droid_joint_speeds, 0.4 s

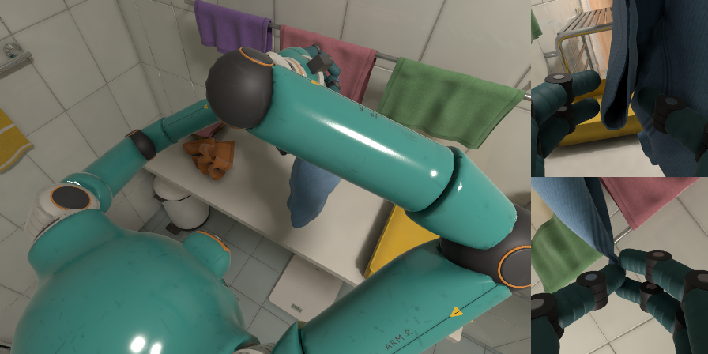R joints 128 56 -46 117 73 -112 26, 424 -89 1384, 89 1 -46, 26 81 53, 0, tips 0 -4 142, 12 7 145, -12 3 144. L joints 64 42 -30 98 -59 48 -150, 491 -40 1154, 2 -100 -9, -97 0 -22, 27, tips 0 22 145, 12 -22 146, -12 -22 146. Torso joints 469. Base. Camera 35 -254 1667, 48 37 -79, 58 -81 -2

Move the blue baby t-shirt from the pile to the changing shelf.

[0.00, 0.00, 0.00, 0.00, 0.00, 0.00, 0.00, 1.00, 0.000, 0.000, 0.000, 0.000, 0.000, 0.000, 0.000, 0.000, 0.000, 0.00, 0.00, 0.00, 0.00, 0.00, 0.00, 0.00, 0.87, 0.000, -0.010, 0.000, 0.000, 0.009, 0.000, 0.000, 0.009, 0.000, 0.000, 0.000, 0.000, 0.000]
